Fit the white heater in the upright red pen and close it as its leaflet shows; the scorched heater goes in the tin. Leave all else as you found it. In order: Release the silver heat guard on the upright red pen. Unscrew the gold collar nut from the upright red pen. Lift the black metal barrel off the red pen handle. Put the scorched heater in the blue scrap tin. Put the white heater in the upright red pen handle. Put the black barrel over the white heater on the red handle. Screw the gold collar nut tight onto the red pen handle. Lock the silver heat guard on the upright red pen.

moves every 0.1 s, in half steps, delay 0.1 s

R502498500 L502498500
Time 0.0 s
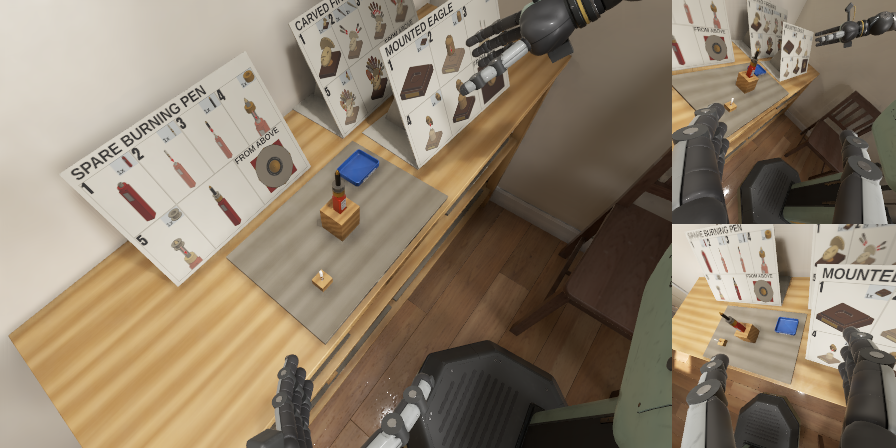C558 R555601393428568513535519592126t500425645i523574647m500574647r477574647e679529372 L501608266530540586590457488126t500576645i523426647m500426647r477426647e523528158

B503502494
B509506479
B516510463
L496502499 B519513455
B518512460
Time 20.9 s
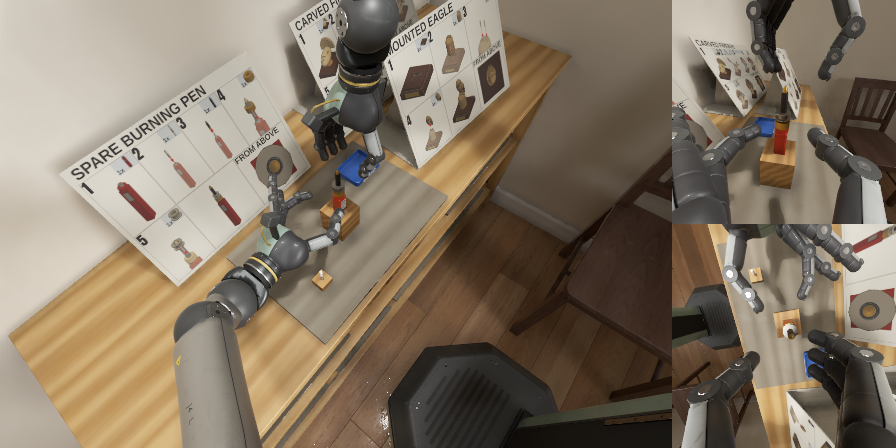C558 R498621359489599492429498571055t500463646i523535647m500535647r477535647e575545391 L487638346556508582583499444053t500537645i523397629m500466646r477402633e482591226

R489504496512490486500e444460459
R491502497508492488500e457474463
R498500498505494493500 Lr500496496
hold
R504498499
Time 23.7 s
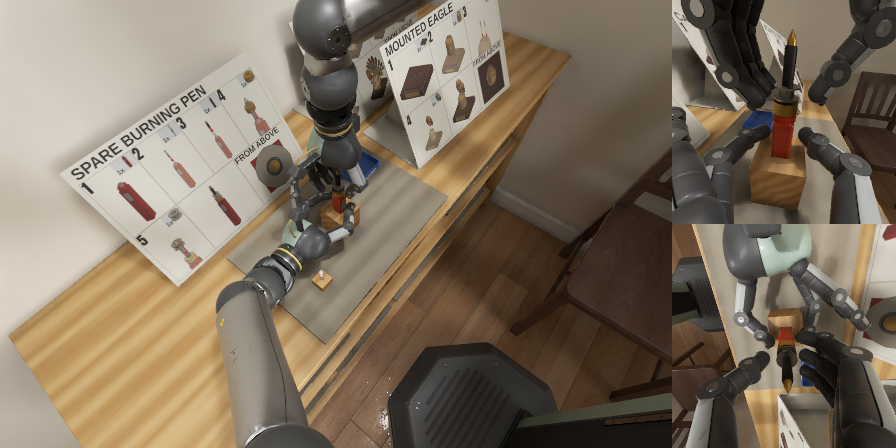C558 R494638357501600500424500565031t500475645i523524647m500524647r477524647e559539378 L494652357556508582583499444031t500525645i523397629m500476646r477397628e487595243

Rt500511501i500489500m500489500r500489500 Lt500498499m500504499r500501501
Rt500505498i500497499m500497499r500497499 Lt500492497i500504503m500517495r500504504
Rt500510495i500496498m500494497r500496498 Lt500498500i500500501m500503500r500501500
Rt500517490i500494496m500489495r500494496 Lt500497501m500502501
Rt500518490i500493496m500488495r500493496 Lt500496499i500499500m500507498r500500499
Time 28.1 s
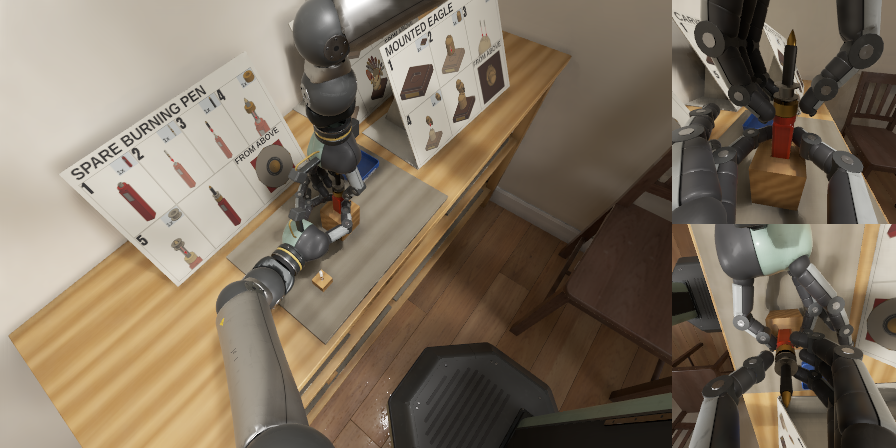C558 R494641357501600500424500565028t500479645i523516646m500525647r477516646e558541377 L494652357556508582583499444015t500516644i523422645m500483646r477416643e487595243

Rt500501500m500495500
R504498499500498502500t500504499m500498500
R504498499500498502500t500514494i500495498m500494498r500495498
R502498502500496500500t500522490i500490496m500489496r500490496
Rt500523489i500490496m500487495r500490496
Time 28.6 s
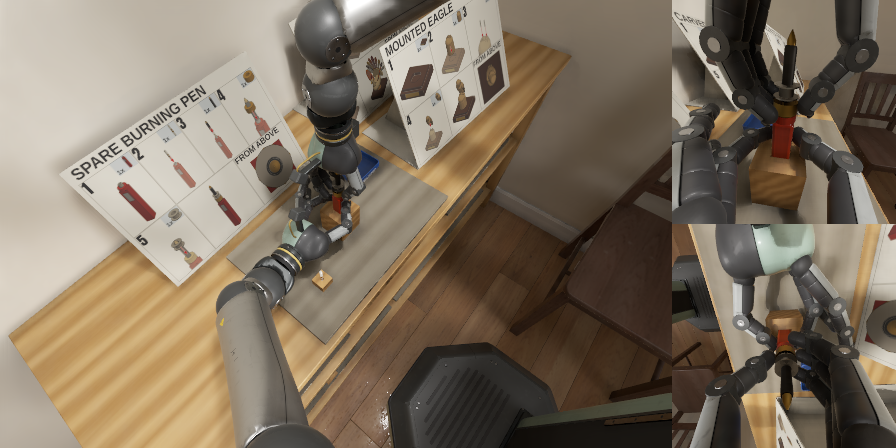C558 R494641357500600500423500563021t500482645i523513646m500521647r477513646e559541377 L494652357556508582583500444015t500516644i523422645m500483646r477416643e487595243

R502498502500490500500i500492497m500485495r500492497
R500498502500454500500t500519491i500496499m500484495r500496499 Lt500482492m500534482
R499496504500416500500t500516493i500499500r500499500e488474492
R499496504498398500500t500515494i500501501m500484495r500501501
R498496502498394500500t500513494i500502501m500485495r500502501
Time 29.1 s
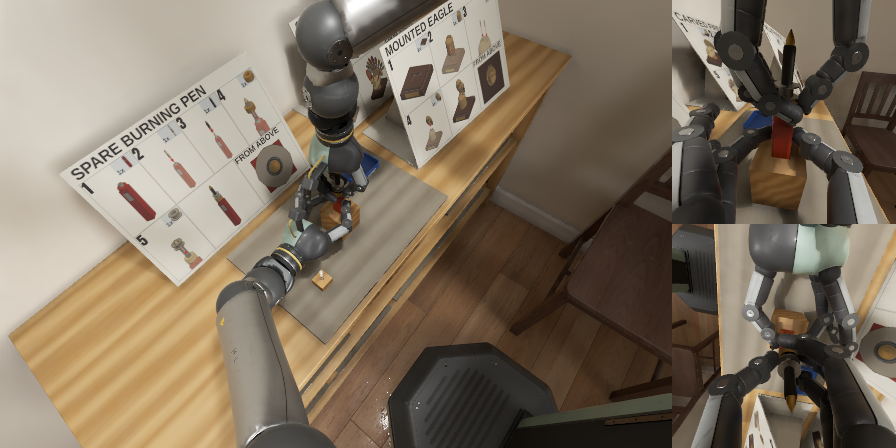C558 R494641357501600500406500534019t500486644i523503642m500523647r477503642e558538377 L494652357556508582583500444015t500516644i523422645m500483646r477416643e487595243

R498498502498394498500t500513495i500502501m500486496r500502501e487472486
R498498502500394498500t500511495i500503501m500487496r500503501
R498496500500394500500t500511496
R498498498498394500500t500510496m500488497e487470482
R500498498498394498500
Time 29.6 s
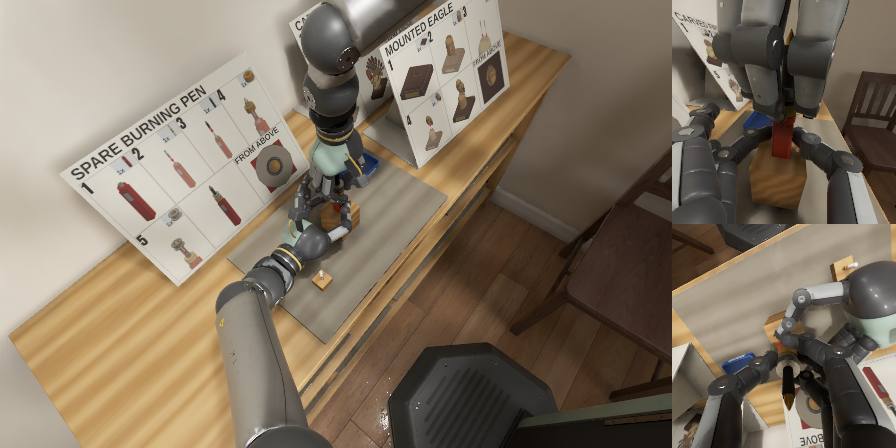C558 R494641358500600501421501439020t500485644i523506644m500522647r477506644e556530375 L494652357556508582583500444015t500516644i523422645m500483646r477416643e487595243

R499496496498394498500e489486486
R501498496498394498500e498502498
R501498496498392500500e500506500
R501498494498394500500e497504496
R501498494500392498500e495506495
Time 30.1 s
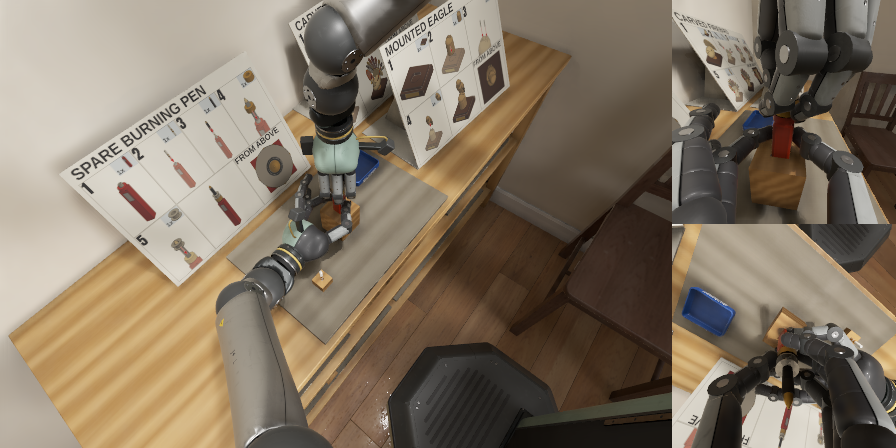C558 R494641358500600500508500400020t500485645i523506644m500522647r477506644e555526373 L494652357556508582583499444015t500516644i523422645m500483646r477416643e487595243

R503498493500390498500i500501501r500501501e495504495
R505500493498392498500e497508496
R505498495498394498500
R507498495498394498500e497502496
R507500495498392498500e498506498
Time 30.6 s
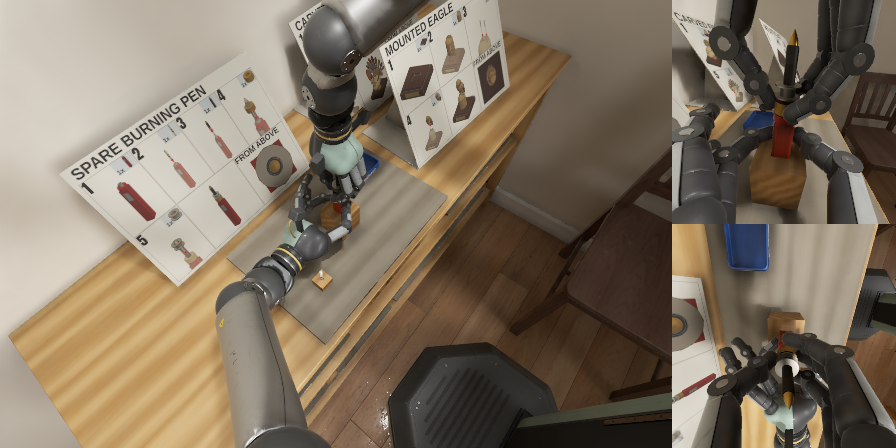C558 R493641358500600500589501453020t500484645i523507645m500521647r477507645e554525373 L494652357556508582583500443015t500517644i523422645m500484646r477416643e487595242

R508500497500392498500t500510496m500490497e498506498
R508500497500392498500m500491497e498504498
R508500497498394498500i500501500r500501500e497504496
R508498499497394496500e498504498
R508500501500394498500e497508496
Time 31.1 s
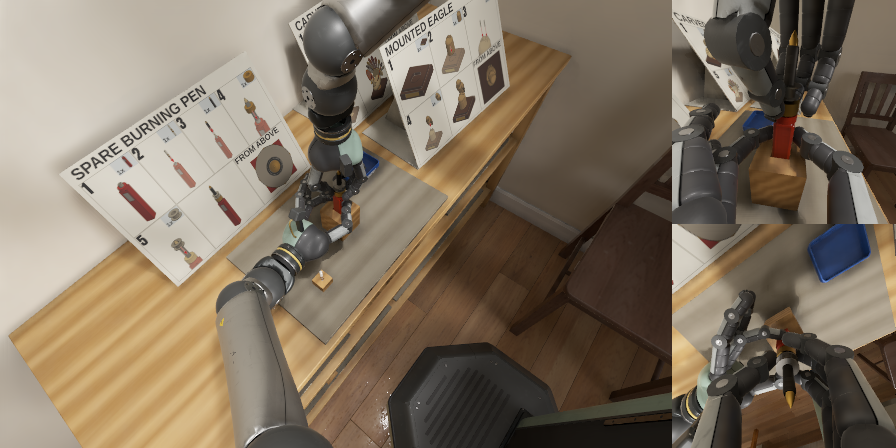C558 R493641357499600500587501549020t500484645i523507645m500521647r477507645e554526373 L494652357556508582583500443015t500517644i523422645m500484646r477416643e487595243

R508500501500394498500e498504498
R509498503500392498500t500511496i500499500m500490497r500499500e497504496
R507500503500394498500t500512495e495498493
R507500505500400498500
R507498505500438498500
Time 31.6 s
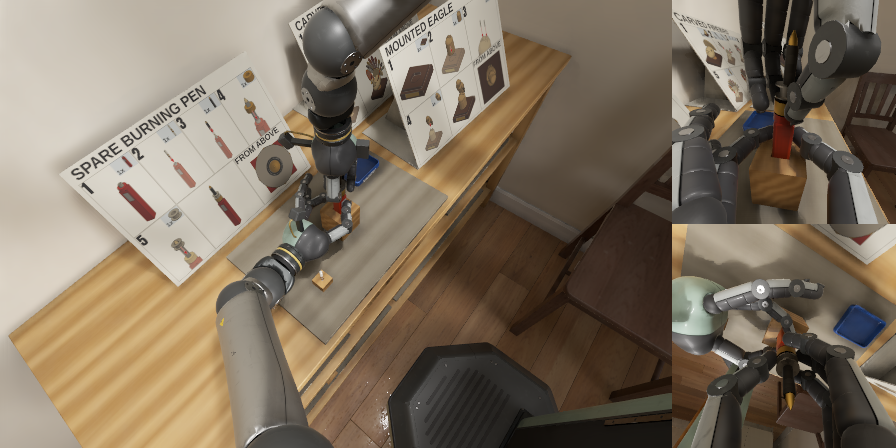C558 R493641357500600500505500600020t500484645i523508645m500521647r477508645e554525372 L494652357556508582583500444015t500517644i523422645m500484646r477416643e487595243

R505498505500478500500t500511496
hold
hold
Rt500508497m500493498
R505498505500502500500t500503499m500497499
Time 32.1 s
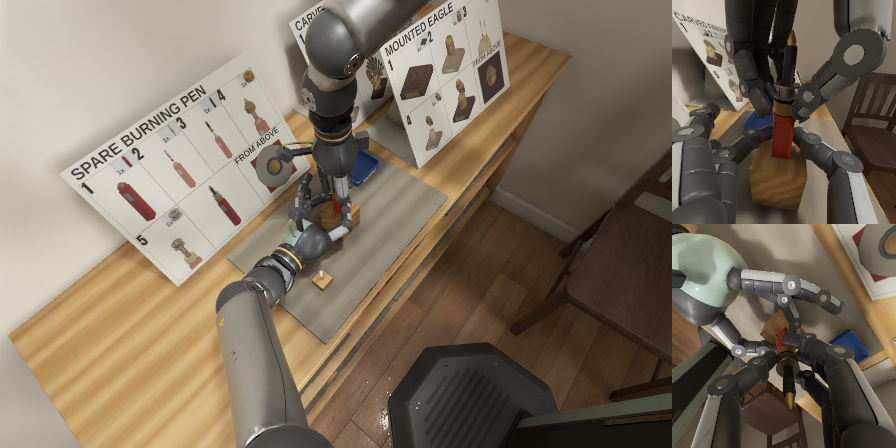C558 R494641357500600500478500597020t500484645i523507645m500521647r477507645e553523371 L494652357556508582583500444015t500517644i523422645m500483646r477416643e487595243

Rt500499500m500501500
R505498505500510500500i500501500r500501500
R505498503502548500500i500502500m500501500r500502500
R504498501502588502500t500500499m500502500
R504500499500606502500t500498499i500504500m500504500r500504500
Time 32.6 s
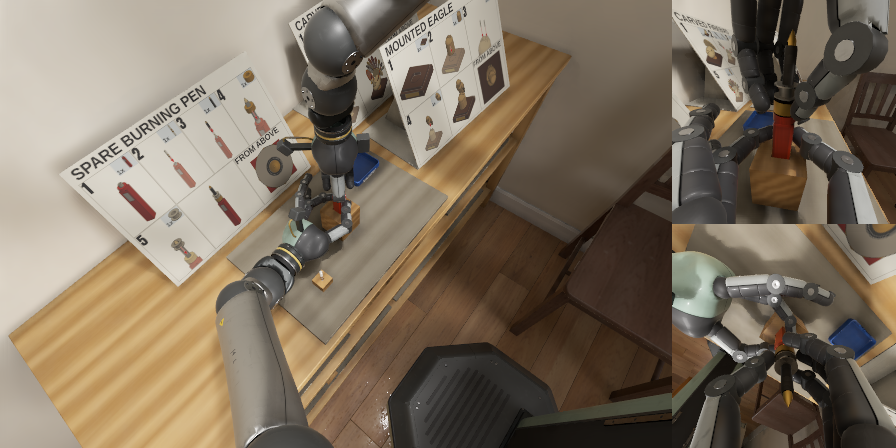C558 R494641357500600500503500600024t500481645i523508645m500522647r477508645e554525372 L494652357556508582583500444015t500517644i523422645m500483646r477416643e487595243

R504500499500610502500t500494499i500510501m500506500r500510501
R502498500502610502500t500491500i500514502m500507500r500514502
R502498498502610502500t500492500i500513502m500504500r500513502
R504500497500608502500t500496500
R504500499500608502500t500499500m500499499
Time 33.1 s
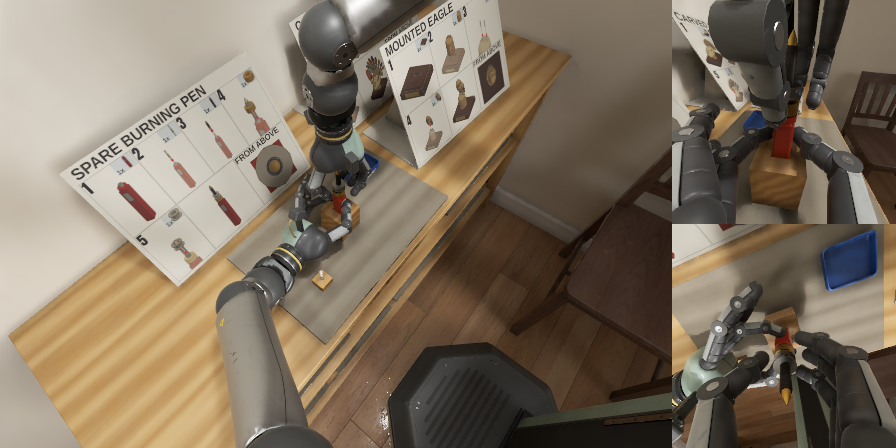C558 R494641357500600500588500548039t500473645i523522646m500529647r477522646e557533376 L494652357556508582583499444015t500517644i523422645m500484646r477416643e487595243

R502498500502608502500t500501500i500502500m500498499r500502500
R502498498502610502500m500497500e497520496
R502498498500608502500i500501500m500497500r500501500e497502496
R502498498500610502500e493500495
R504498499500610500500e495500495
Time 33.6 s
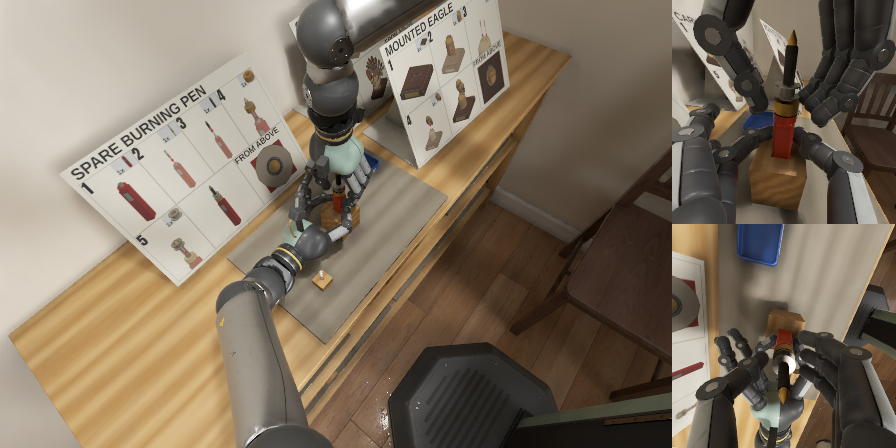C558 R494641357500600500586500449035t500473645i523525647m500526647r477525647e559539377 L494652357556508582583500444015t500517644i523422645m500484646r477416643e487595243

R504498499500608502500e498506498
R502498500502610502500e497498494
R504498499502610502500
R502496500500608502500e495502497
R504500499500608500500t500502500i500498500m500498500r500498500e497502494
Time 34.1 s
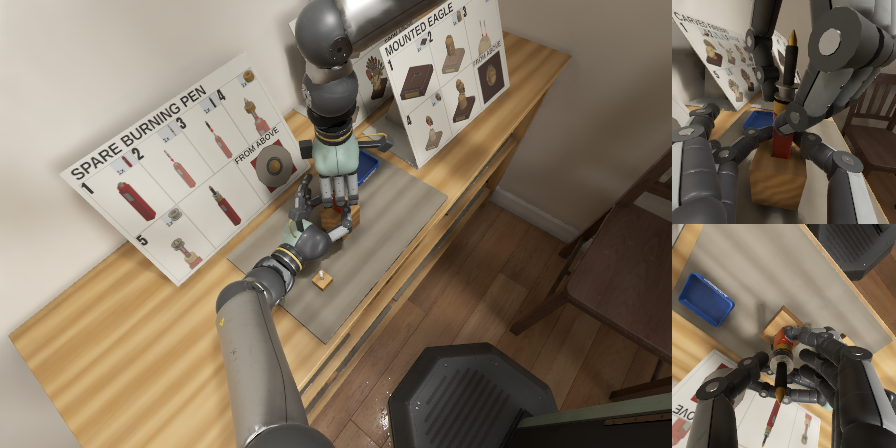C558 R494641357500600500500500400035t500473645i523525647m500525647r477525647e558539377 L494652357556508582583500444015t500517644i523422645m500484646r477416643e487595243

R502498500500608502500i500499500m500499500r500499500e493496495
R504498499502610502500t500509498i500495499m500496499r500495499e497502496
R504498499502608502500t500501500i500499500m500499500r500499500e497506496
R504498499500610502500t500506498i500496499m500496499r500496499e495504497
R502498500500610502500t500512496i500493498m500493498r500493498e497500496
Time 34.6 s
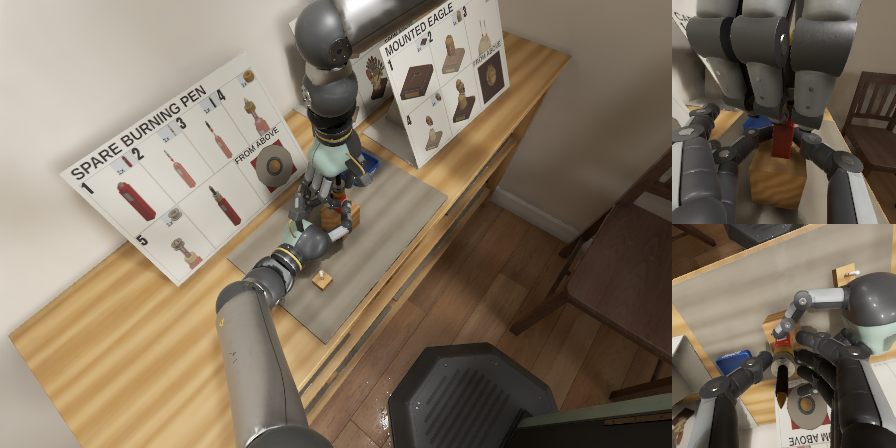C558 R494641357500600501414500449028t500478644i523522646m500523646r477522646e558539377 L494652357556508582583499444015t500517644i523422645m500484646r477416643e487595243

R504498499500608502500t500521492i500488497m500488497r500488497e498504498
R502498498500610502500t500521491i500489497m500489497r500489497e497500496
R502498500500602502500t500519492i500491497m500486496r500491497
R500498500500562502500t500518492i500494498m500483495r500494498
R500498502500522500500i500496499r500496499
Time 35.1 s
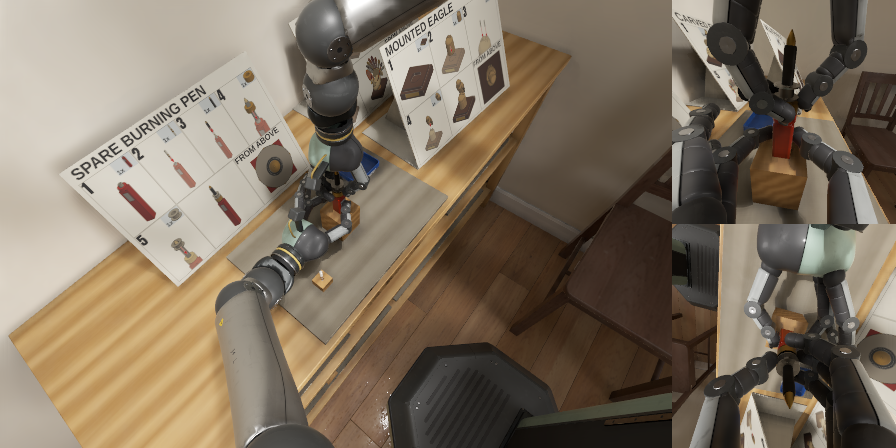C558 R494641357500600500409500541019t500485642i523509643m500522646r477509643e559540377 L494652357556508582583500444015t500517644i523422645m500483646r477416643e487595243

Ri500497500m500482494r500497500
R500498502502490500500m500481494
R500498502500452500500t500518492
R500498502500410500500i500499500r500499500e488474492
R500498502500390500500i500499500m500480494r500499500
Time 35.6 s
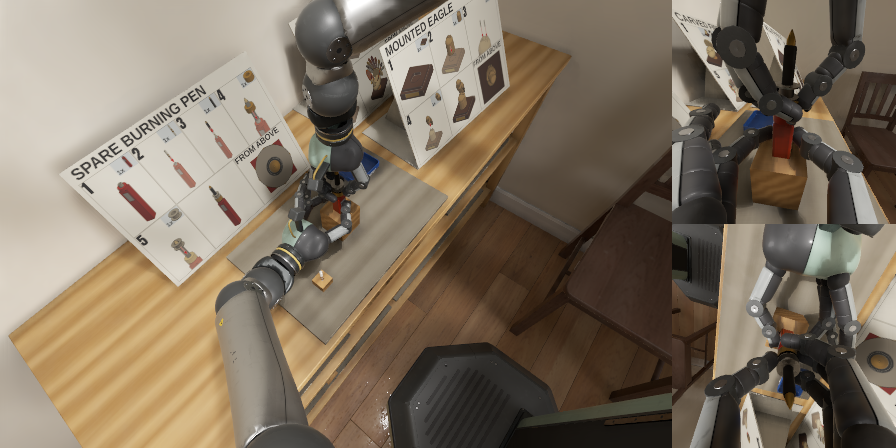C558 R494641357500600500403500522019t500485642i523506642m500522646r477506642e559540377 L494652357556508582583500444015t500517644i523422645m500483646r477416643e487595243

R498496502498390498500
R498498500498388498500t500518492i500499500r500499500
R498498498498388500500m500479493
R500498498500388498500t500519492
R500498498500388498500
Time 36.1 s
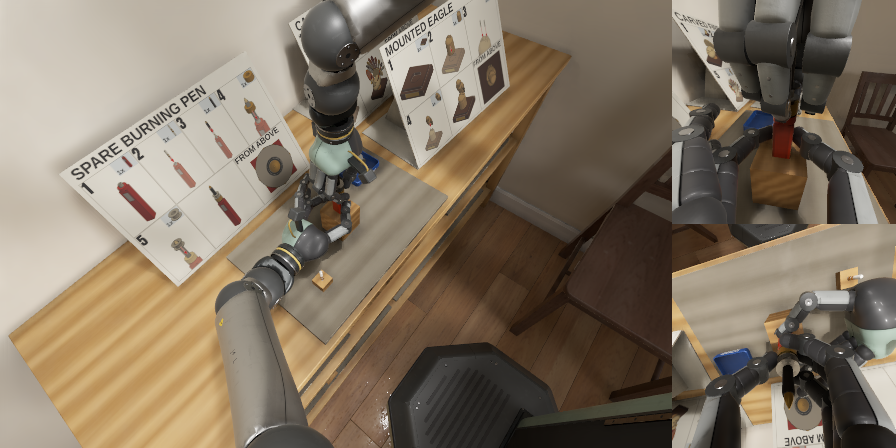C558 R494641358500600500431500428019t500485643i523505642m500521647r477505642e557532376 L494652357556508582583499444015t500517644i523422645m500483646r477416643e487595243

R499498496498388498500e484470478
R499498496498388498500e490482488
R501498494498386498500
R501500494498388498500e495502495
R503500493500386500500t500517492e497510496
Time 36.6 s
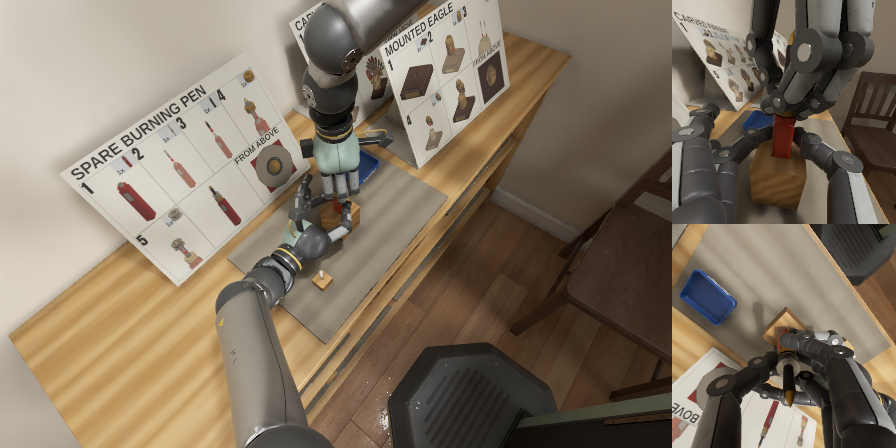C558 R494641358500600500527500404019t500485643i523504642m500522647r477504642e555526373 L494652357556508582582499443015t500517644i523422645m500484646r477416643e487595243

R505500493498388500500e500506500
R505500495498386498500e498500498
R507500495500386498500e498506498
R507500495500386498500t500516493i500501500m500480493r500501500e498508498
R508500497500388498500e498502498
